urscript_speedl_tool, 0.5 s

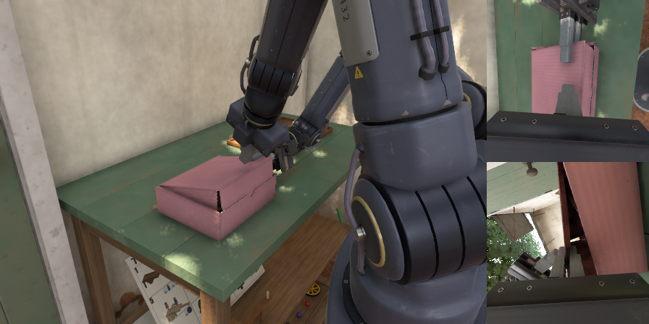R 26 330 735, -64 4 -77, 20 97 -12, 6. L 6 292 673, -19 85 48, 69 47 -55, 0. Base. Camera 427, 0 41 91, 100 0 0

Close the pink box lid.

speedl(in_tool([0.001, 0.000, -0.001, 0.00, 0.00, 0.00]), a=5) # right
rq_move(246) # right
speedl(in_tool([-0.036, -0.129, 0.113, -0.49, -0.12, -0.19]), a=5) # left
rq_move(254) # left
set_base([0.000, 0.000, 0.000])
